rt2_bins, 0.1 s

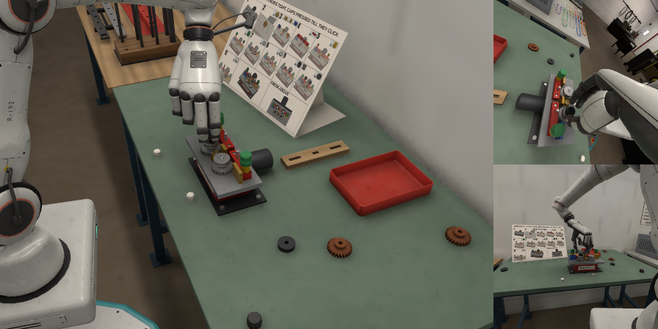R 472 205 136, -1 1 -100, -21 -98 -1, 28, tips 21 41 177, 33 91 178, 9 91 178, -14 57 93, -30 56 85. Base. Camera 358 -676 755, 17 75 -64, 98 -22 0

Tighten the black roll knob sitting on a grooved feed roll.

0 128 128 129 127 128 166 202 128 128 128 128 128 128 128 128 128 128 128 128 128 128 128 128 128 128
